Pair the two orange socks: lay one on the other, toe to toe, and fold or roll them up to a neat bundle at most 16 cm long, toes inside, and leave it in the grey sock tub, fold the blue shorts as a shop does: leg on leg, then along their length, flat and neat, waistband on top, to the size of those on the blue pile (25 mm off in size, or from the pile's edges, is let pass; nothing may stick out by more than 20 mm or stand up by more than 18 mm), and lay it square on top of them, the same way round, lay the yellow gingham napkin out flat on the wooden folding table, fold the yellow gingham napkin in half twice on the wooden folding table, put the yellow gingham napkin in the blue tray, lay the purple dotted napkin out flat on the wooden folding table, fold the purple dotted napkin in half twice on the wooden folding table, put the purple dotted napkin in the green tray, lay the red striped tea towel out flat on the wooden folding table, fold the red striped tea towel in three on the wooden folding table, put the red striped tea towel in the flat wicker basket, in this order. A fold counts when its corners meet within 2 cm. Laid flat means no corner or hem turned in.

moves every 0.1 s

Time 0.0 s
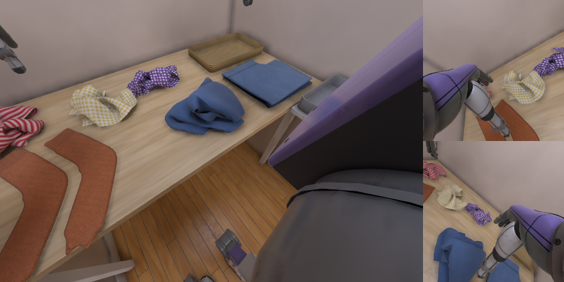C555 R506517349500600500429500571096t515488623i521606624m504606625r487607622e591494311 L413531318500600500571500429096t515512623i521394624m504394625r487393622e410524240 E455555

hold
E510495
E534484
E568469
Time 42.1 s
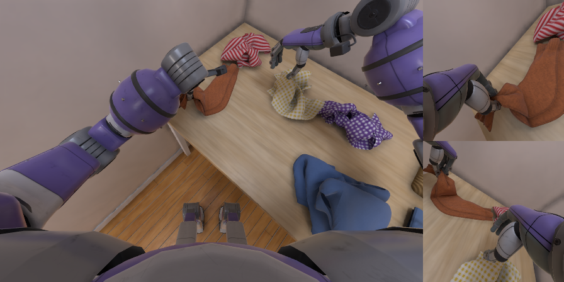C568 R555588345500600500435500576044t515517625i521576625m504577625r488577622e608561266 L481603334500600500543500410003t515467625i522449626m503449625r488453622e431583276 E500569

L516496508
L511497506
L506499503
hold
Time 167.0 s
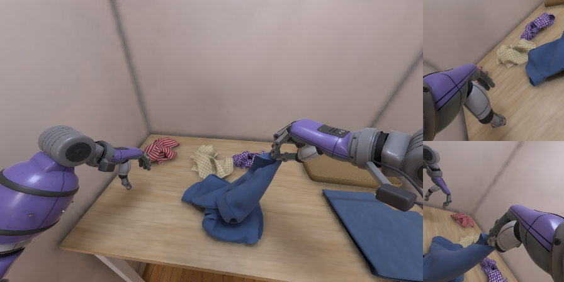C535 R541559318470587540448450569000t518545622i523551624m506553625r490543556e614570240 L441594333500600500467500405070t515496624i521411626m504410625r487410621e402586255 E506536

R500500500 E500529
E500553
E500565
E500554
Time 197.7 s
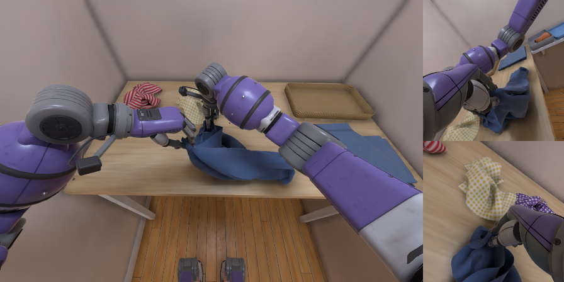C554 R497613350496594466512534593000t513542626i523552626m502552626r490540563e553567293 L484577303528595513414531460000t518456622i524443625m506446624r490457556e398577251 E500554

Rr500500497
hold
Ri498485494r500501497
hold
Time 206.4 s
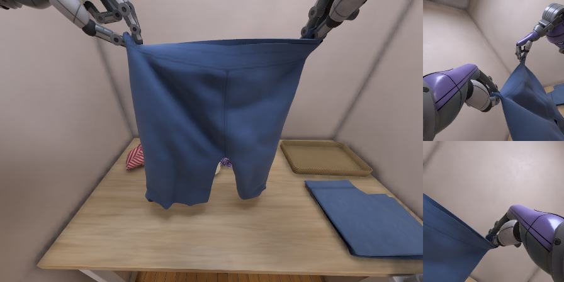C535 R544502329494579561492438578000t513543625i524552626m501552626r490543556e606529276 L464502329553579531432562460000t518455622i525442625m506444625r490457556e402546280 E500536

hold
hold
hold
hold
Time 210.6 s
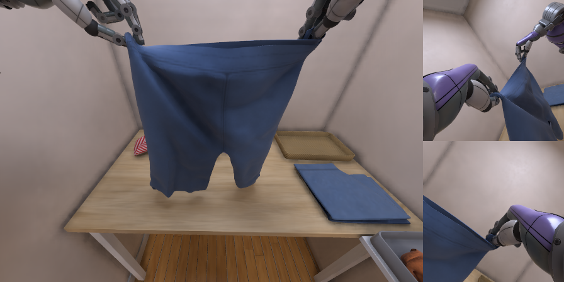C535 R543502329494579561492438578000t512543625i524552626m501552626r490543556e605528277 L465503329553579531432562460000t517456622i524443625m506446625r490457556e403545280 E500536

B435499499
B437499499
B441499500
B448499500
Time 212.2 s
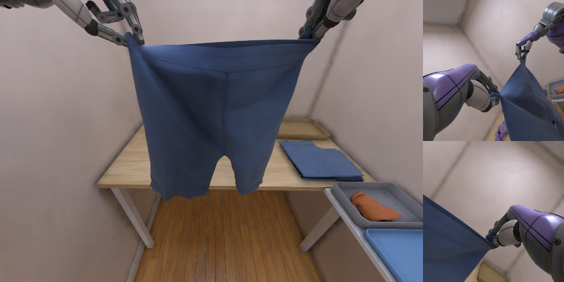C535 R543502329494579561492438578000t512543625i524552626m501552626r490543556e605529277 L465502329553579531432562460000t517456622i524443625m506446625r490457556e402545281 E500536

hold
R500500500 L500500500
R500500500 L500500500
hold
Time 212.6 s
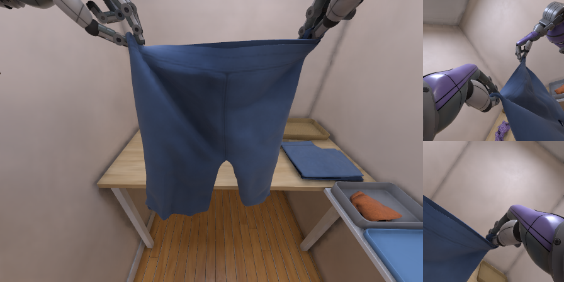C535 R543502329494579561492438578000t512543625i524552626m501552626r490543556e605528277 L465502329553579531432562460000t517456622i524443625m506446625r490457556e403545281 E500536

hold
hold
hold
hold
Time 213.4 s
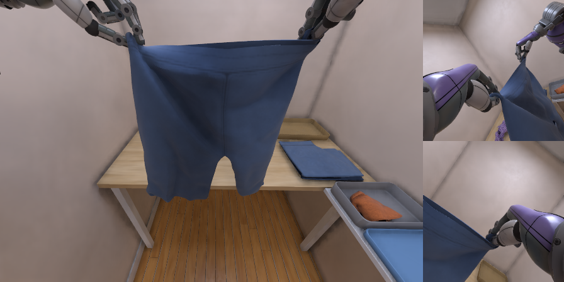C535 R543502329494579561492438578000t512543625i524552626m501552626r490543556e605528277 L465502329553579531432562460000t517456622i524443625m505446625r490457556e403545281 E500536

hold
hold
hold
hold
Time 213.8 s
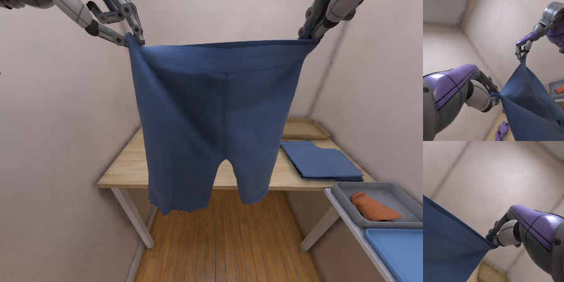C535 R543502329494579561492439578000t512543625i524552626m501552626r490543556e605528277 L465502329553579531432562460000t517456622i524443625m505446625r490457556e403545281 E500536

hold
hold
hold
hold
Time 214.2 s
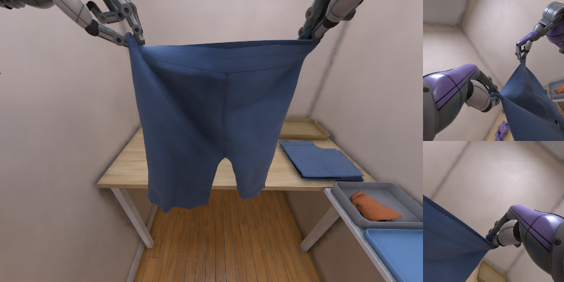C535 R543502329494579561492439578000t512543625i524552626m501552626r490543556e605528277 L465502329553579531432562460000t517456622i524443625m505446625r490457556e403545281 E500536

hold
hold
hold
hold
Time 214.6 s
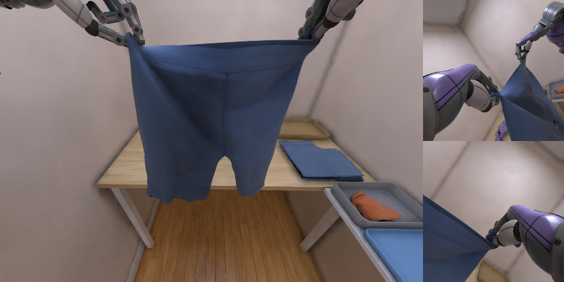C535 R543502329494579561492438578000t512543625i524552626m501552626r490543556e605528277 L465502329553579531432562460000t517456622i524443625m505446625r490457556e403545281 E500536

hold
hold
hold
hold
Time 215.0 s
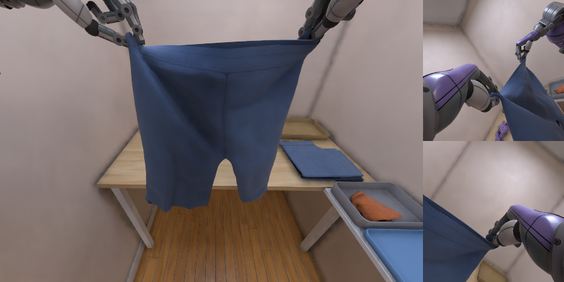C535 R543502329494579561492439578000t512543625i524552626m501552626r490543556e605528277 L465502329553579531432562460000t517456622i524443625m505446625r490457556e403545281 E500536

hold
hold
R501508499499501500500 L500508499499500501500
R501518499496502500500 L500518499499500502500
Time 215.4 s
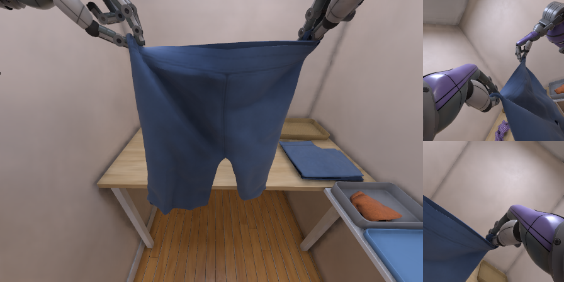C535 R543503329494579561492439579000t512543625i524552626m501552626r490543556e605529277 L465504329553579531432561459000t517456622i524443625m505446625r490457556e402546280 E500536

R500529500494503500500 L500529499498501504500
R500536500493504500500 L501536499497501505500
R500541499492505500500 L501542498497501505500
R500540498491505500500 L501541498497501505500
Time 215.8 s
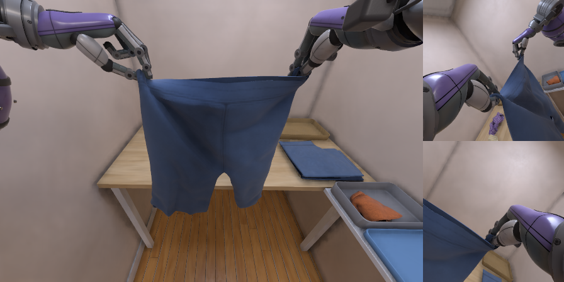C535 R543518329498585553497447585000t512543625i524552626m501552626r490543556e606535276 L466519328548583528428555458000t517456622i524443625m505446624r490457556e400554276 E500536

R500540499491504500500 L500540498497501506500
R500541500491504500500 L500541498497501506500
R500542500491505500500e501513497 L500541497497501506500
R501541499492505500500 L500540497497501505500
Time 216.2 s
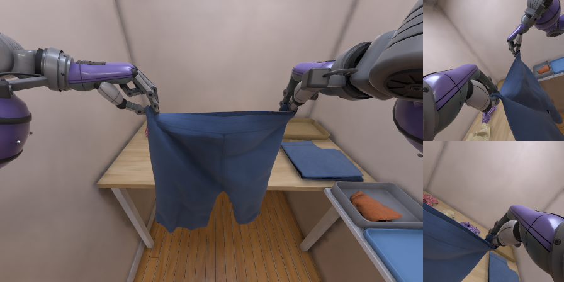C535 R543536328501591541504459591000t512543625i524551626m501552626r490543556e606541275 L466537327541588523423547457000t517456622i524443625m505446624r490457556e398562270 E500536

R501542499492506500500 L500541498497501505500
R500542499492506500500 L500541499497501506500
R499542500493507501500 L500542500497501506500
R500542500493509502500 L501542499497501505500
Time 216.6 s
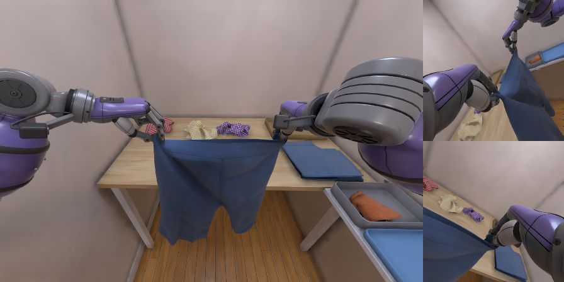C535 R543555328503595530513470594000t512543625i524551626m501552626r490543556e606549275 L466555327535592519419539456000t517456622i524443625m505446624r490457556e397569264 E500536

R500540500494509502500e496515499 L500541499497501505500
R500540500494508501500 L500541499497502506500
R501541500494509501500 L500541500497501506500
R500543500493509502500 L501541500497501505500
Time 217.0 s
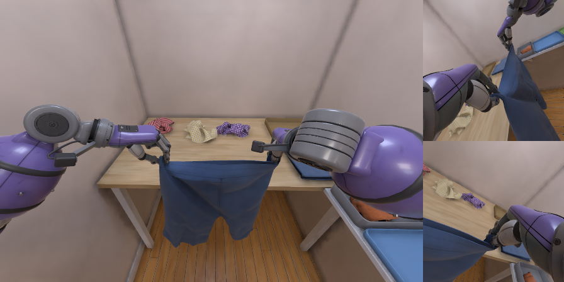C535 R544573327504598521526479594000t512543625i524551626m501552626r490543556e604557274 L466574326527595514415531456000t517456622i524443625m505446624r490457556e397574259 E500536

R500541500494509502500 L501540499497501505500
R500541500494508502500 L501541499498501505500
R500541500494508501500e494515498 L500541499498501505500
R499540500494509501500e493514499 L500541499497501506500
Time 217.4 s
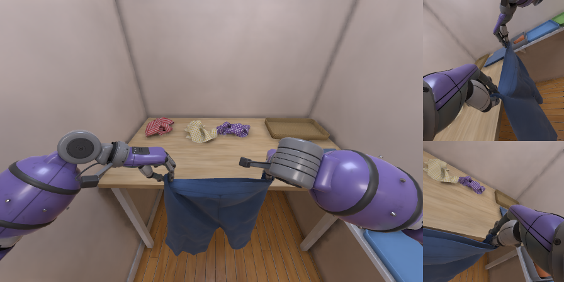C535 R543591327503599511538489592000t512543625i524551626m501552626r490543556e601565273 L466591326521597510413523457000t517456622i524443625m505446624r490457556e399579255 E500536

R500533500495507501500 L500533499498501505500
R501523500496505501500 L500521500499501503500
R500512499 L500512499
R500503499
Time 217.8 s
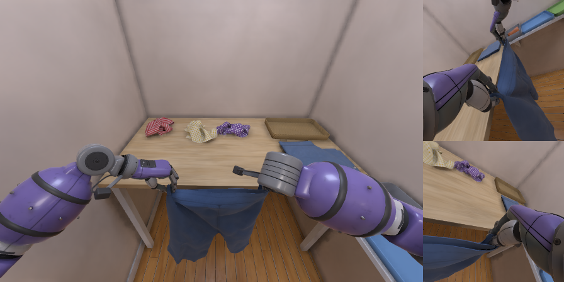C535 R543602327503600505546495589000t512543625i524551626m501552626r490543556e599569272 L466602325516598508411518458000t517456622i524443625m505446624r490457556e400582254 E500536

hold
hold
hold
hold
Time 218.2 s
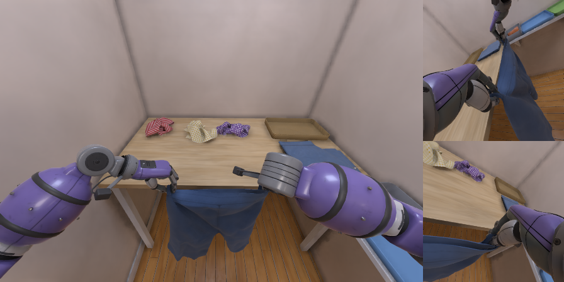C535 R543602327503600505546495589000t512543625i524551626m501552626r490543556e599569272 L466602325516598508411518458000t517456622i524443625m505446624r490457556e400582254 E500536

E500507
E500529
E500557
R500500500 E500578
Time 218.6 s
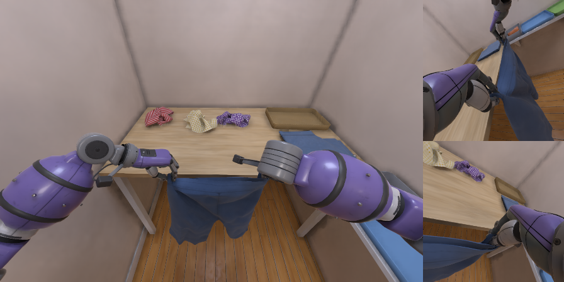C541 R543600328503600505546495589000t512543625i524551626m501552626r490543556e599567273 L466600326516598508411518458000t517456622i524443625m505446624r490457556e400579255 E500541

E500577
E500556
hold
hold
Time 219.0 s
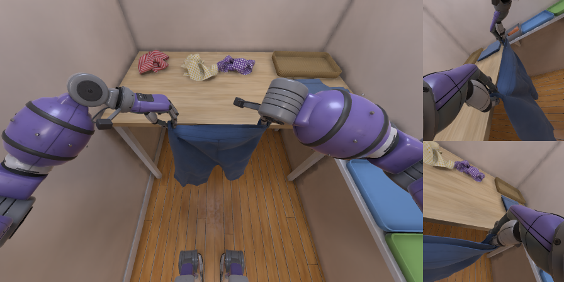C556 R543594331503600505546495589000t512543625i524551626m501552626r490543556e599561276 L466595330516598508411518458000t517456622i524443625m505446624r490457556e400574258 E500557

hold
hold
hold
hold
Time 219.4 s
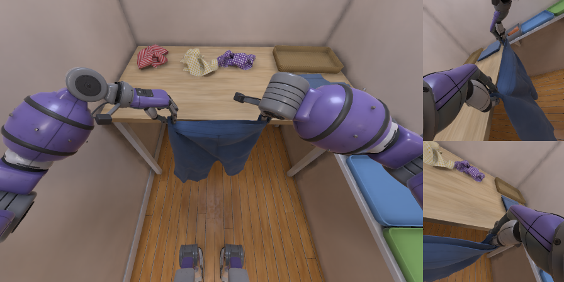C557 R543594331503600505546495589000t512543625i524551626m501552626r490543556e599561277 L466594330516598508411518458000t517456622i524443625m505446624r490457556e400574258 E500557

hold
hold
hold
hold
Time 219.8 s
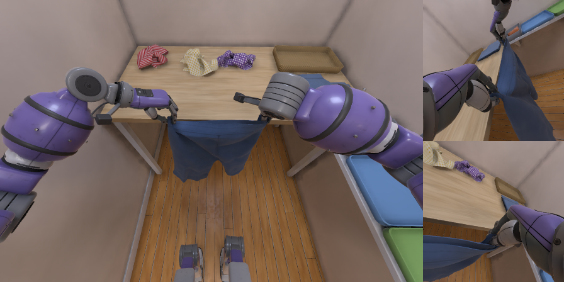C557 R543594331503600505546495589000t512543625i524551626m501552626r490543556e599561277 L466594330516598508411518458000t517456622i524443625m505446624r490457556e400574258 E500557

B501500500
B506500500
B516500500
B528499501
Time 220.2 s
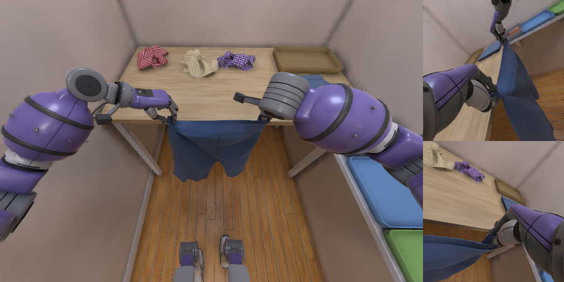C557 R543594332503600505546494589000t512543625i524551626m501552626r490543556e599561278 L466594330516598508411518458000t517456622i524443625m505446624r490457556e400574260 E500557

B539499501
B549499501
B556499501
B561499501
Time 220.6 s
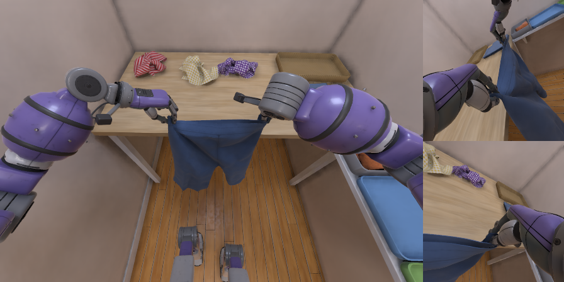C557 R543594331503600505546494589000t512543625i524551626m501552626r490543556e599561277 L466594330516598508411518458000t517456622i524443625m505446624r490457556e400574259 E500557

B565499501
B567499501
B566499502
B564499502
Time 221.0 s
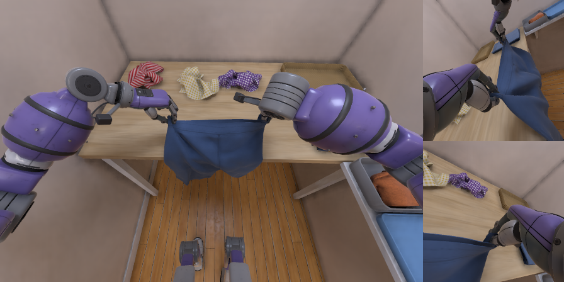C557 R543594331503600505546495589000t512543625i524551626m501552626r490543556e599561276 L466594330516598508411518458000t517456622i524443625m505446624r490457556e400574258 E500557

B559499501
B552499500
B543499501
B533499501
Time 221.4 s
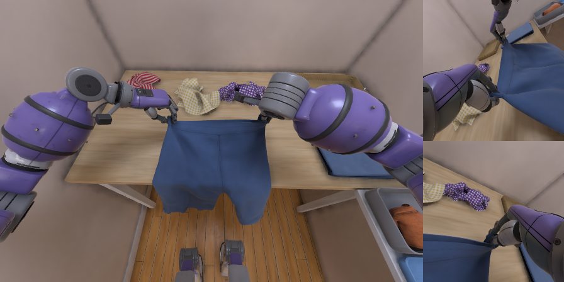C557 R543594331503600504546495589000t512543625i524551626m501552626r490543556e599561276 L466595330516598507411518458000t517456622i524443625m505446624r490457556e400574258 E500557

B524499501
B512500500
hold
hold
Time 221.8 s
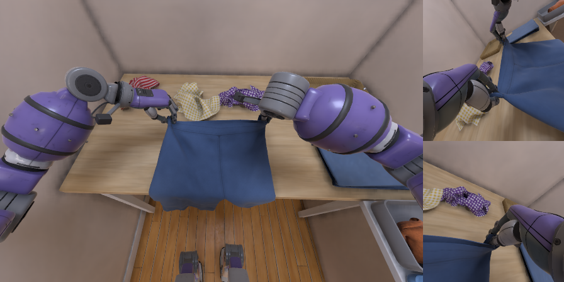C557 R543594331503600504546495589000t512543625i524551626m501552626r490543556e599561276 L466594330516598507411518458000t517456622i524443625m505446624r490457556e400574258 E500557

hold
hold
hold
hold
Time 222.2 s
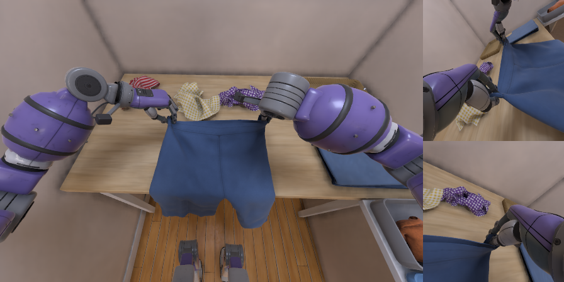C557 R543594331503600505546495589000t512543625i524551626m501552626r490543556e599561276 L466594330516598508411518458000t517456622i524443625m505446624r490457556e400574258 E500557

hold
L500500500
hold
hold
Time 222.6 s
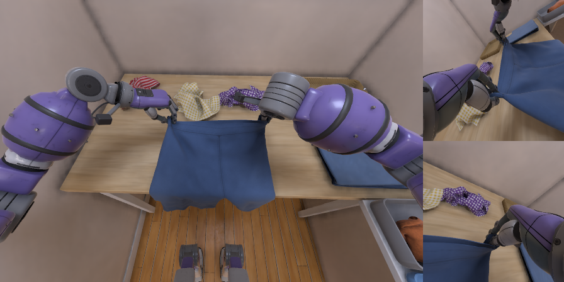C557 R543594331503600505546495589000t512543625i524551626m501552626r490543556e599561277 L466594330516598508411518458000t517456622i524443625m505446624r490457556e400574258 E500557

hold
hold
hold
hold
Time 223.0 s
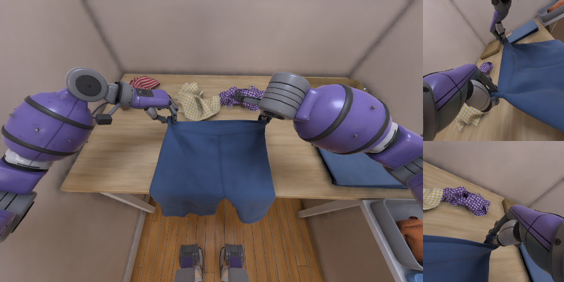C557 R543594331503600505546495589000t512543625i524551626m501552626r490543556e599561277 L466594330516598508411518458000t517456622i524443625m505446624r490457556e400574259 E500557

hold
hold
hold
hold
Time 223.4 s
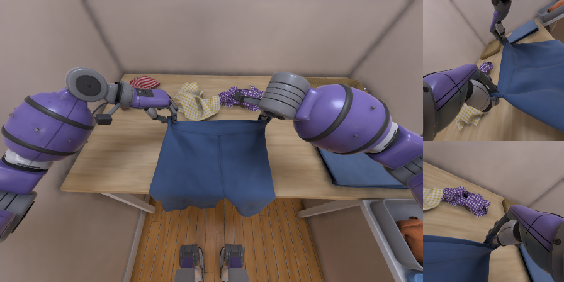C557 R543594331503600505546495589000t512543625i524551626m501552626r490543556e599561277 L466594330516598508411518458000t517456622i524443625m505446624r490457556e400574259 E500557

hold
hold
hold
hold
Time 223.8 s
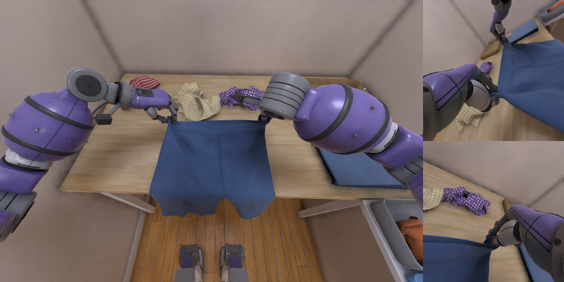C557 R543594331503600505546495589000t512543625i524551626m501552626r490543556e599561277 L466594330516598508411518458000t517456622i524443625m505446624r490457556e400574259 E500557

hold
hold
hold
hold
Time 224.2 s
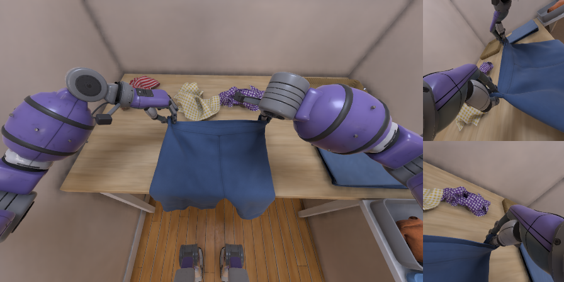C557 R543594331503600505546495589000t512543625i524551626m501552626r490543556e599561277 L466594330516598508411518458000t517456622i524443625m505446624r490457556e400574259 E500557

hold
hold
hold
hold
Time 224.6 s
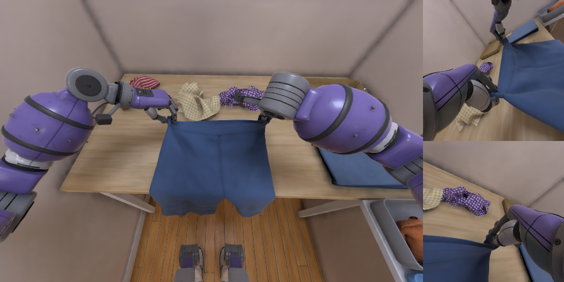C557 R543594331503600505546495589000t512543625i524551626m501552626r490543556e599561277 L466594330516598508411518458000t517456622i524443625m505446624r490457556e400574259 E500557

hold
hold
hold
hold
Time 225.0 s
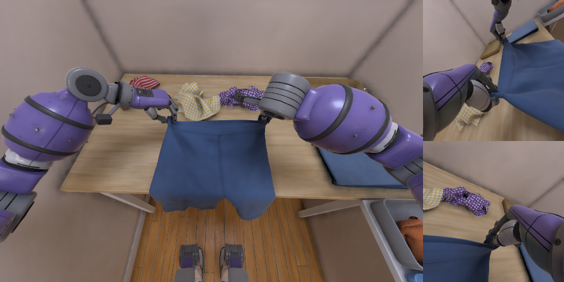C557 R543594331503600505546495589000t512543625i524551626m501552626r490543556e599561277 L466594330516598508411518458000t517456622i524443625m505446624r490457556e400574259 E500557

hold
hold
R500503504499501501500 L500503504
R500506508498501501500 L500507508500502501500
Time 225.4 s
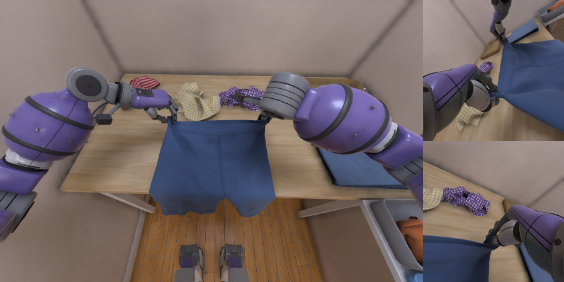C557 R543595332502600504546495589000t512543625i524551626m501552626r490543556e598561277 L466595331516598508411518458000t517456622i524443625m505446624r490457556e400574259 E500557

R501510512496501502500 L500511512499503502500
R501512515496502503500 L500514515499503503500
R501513517496503503500 L500515517499504503500
R501514517495503503500 L499515517499504503500
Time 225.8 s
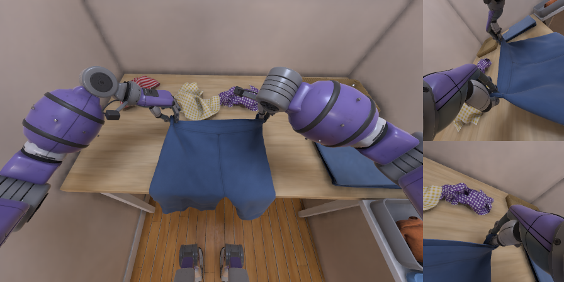C557 R543600338499600498549503587000t512543625i524551626m501552626r490543556e596563278 L466601337513599505409514462000t517456622i524443625m505446624r490457556e404575264 E500557

R501513517495502503500 L499514517499504503500
R501513517496502503500 L500515517499504503500
R501513516496502503500 L500515517499504503500
R501513514496502503500 L499514515500503503500
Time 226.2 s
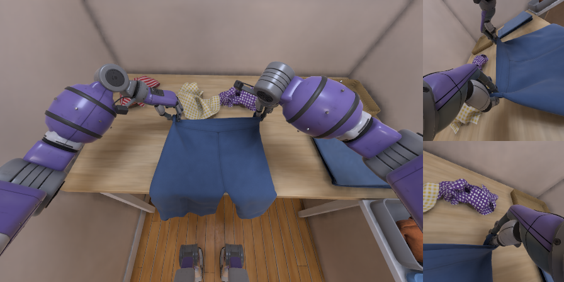C557 R543606344494599490551511585000t512543625i524551626m501552626r490543556e592564280 L465607344510600503406510468000t517456622i524443625m505446624r490457556e410574271 E500557

R501513512496502503500 L499513512500503502500
R501513510496502503500 L499513508500504502500
R502513508496502503500 L500513506500504503500
R502512508496502503500 L500513506499504503500
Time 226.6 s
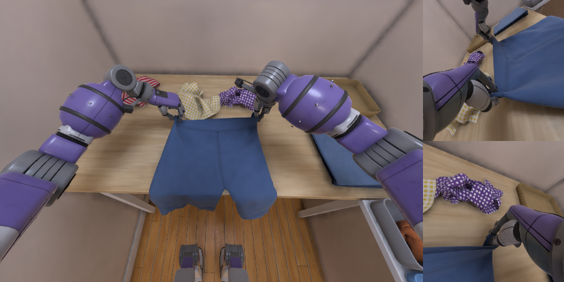C557 R544611349490598484553519582000t512543625i524551626m501552626r490543556e589565282 L465613348506600502404507473000t517456622i524443625m505446624r490457556e414574275 E500557

R502511507496502503500 L500512505499504503500
R502512508496501503500 L499512505500504503500
R502512507496501503500e495499504 L499512505500504503500
R501511507496502503500e495498504 L499511504499504503500
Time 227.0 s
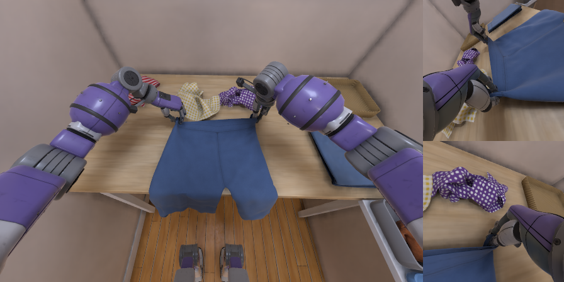C557 R544617351485596478554527580000t512543625i524551626m501552626r490543556e586566284 L465618350503600501402503479000t517456622i524443625m505446624r490457556e418573278 E500557

R502509506 L499510504499503502500
R502506504498501501500 L499507503500502502500
R502503502 L499504502
hold
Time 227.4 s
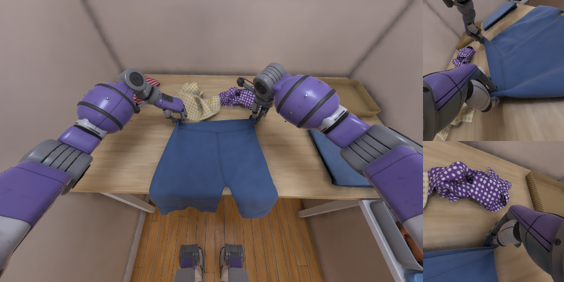C557 R544620353482595474555531578000t512543625i524551626m501552626r490543556e584566285 L465621351500600500402500482000t517456622i524442625m505446624r490457556e420573280 E500557

hold
hold
hold
hold
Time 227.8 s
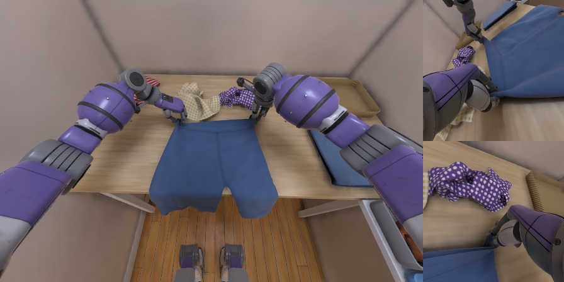C557 R544620353482595475555531578000t512543625i524551626m501552626r490543556e584566285 L465621351500600500402500482000t517456622i524442625m505446624r490457556e420573280 E500557

Rt505522491i497490496m504490494r500500501
Rt503503498i500506501m504502498r500498505
Rt503483499i501517500m504516499r500499505
Rt501476499i499520499m502518499r500498507
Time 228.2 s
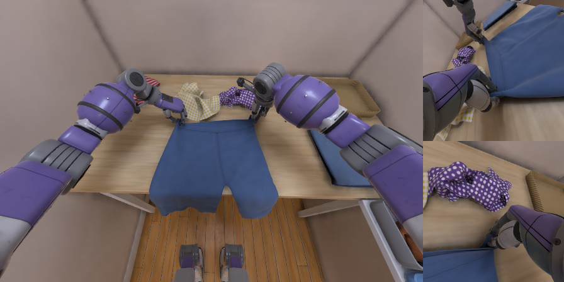C557 R544620353482595475555531578003t516540625i525558627m505558625r490541560e584566285 L465621351500600500402500482000t517456622i524443625m505446624r490457556e420573280 E500557

Rt500475499i499517499m502518500r500499506
R500500500t499482498i499509499m501509500
Rt499489498i500503499
hold
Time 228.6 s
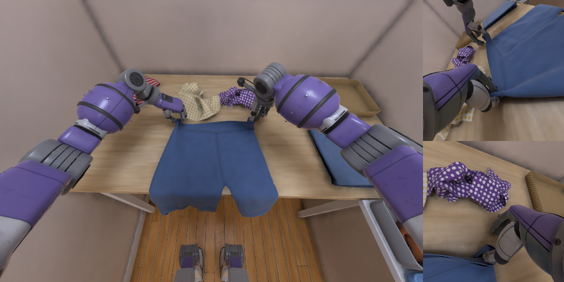C557 R544620353483595475555531578046t515514623i524575625m506575625r490540566e584566285 L465621351500600500402500482000t517456622i524443625m505447624r490457556e420573280 E500557

hold
Rt500501500
Rt500503501
Rt500504501
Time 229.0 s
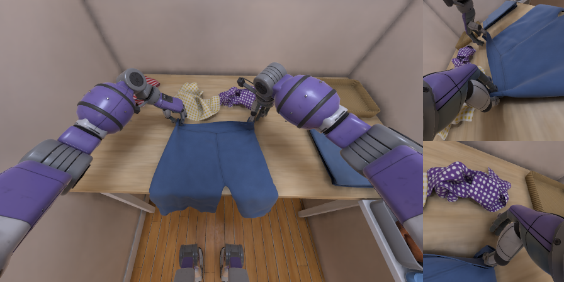C557 R544620353483595475555531578047t515513623i524575625m506575625r490540566e584566285 L465621351500600500402500482000t517456622i524443625m505447624r490457556e420573280 E500557

Rt500505501
Rt500504501
Rt500504501
hold
